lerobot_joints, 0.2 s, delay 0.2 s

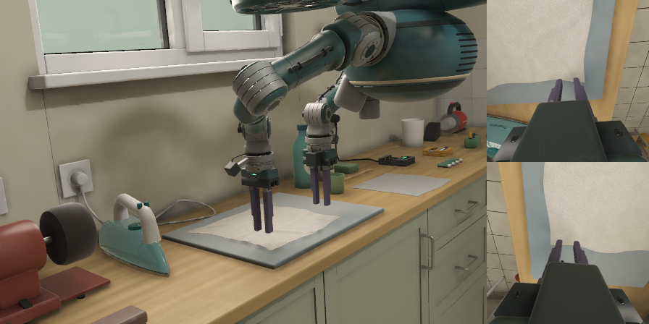R joints 66 1 -107 92 64 -75 7, 229 36 59, 0 0 -100, 100 2 0, 22. L joints 33 72 -72 119 57 -67 -38, 223 280 59, 0 0 -100, -100 -3 0, 22. Torso joints 681. Camera -542 1127 433, 68 -71 -19, -73 -68 -8
{"right_j1.pos": 65.7, "right_j2.pos": 0.7, "right_j3.pos": -106.9, "right_j4.pos": 91.8, "right_j5.pos": 64.1, "right_j6.pos": -74.9, "right_j7.pos": 7.0, "right_grip.pos": 28, "left_j1.pos": 33.4, "left_j2.pos": 72.2, "left_j3.pos": -71.5, "left_j4.pos": 119.1, "left_j5.pos": 56.6, "left_j6.pos": -67.5, "left_j7.pos": -37.6, "left_grip.pos": 28, "t1.pos": 680.6}

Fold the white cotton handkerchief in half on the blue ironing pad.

{"right_j1.pos": 63.2, "right_j2.pos": 1.8, "right_j3.pos": -109.4, "right_j4.pos": 95.4, "right_j5.pos": 60.1, "right_j6.pos": -74.4, "right_j7.pos": 11.4, "right_grip.pos": 28, "left_j1.pos": 29.9, "left_j2.pos": 73.9, "left_j3.pos": -73.2, "left_j4.pos": 120.0, "left_j5.pos": 53.5, "left_j6.pos": -63.7, "left_j7.pos": -36.6, "left_grip.pos": 28, "t1.pos": 680.6}
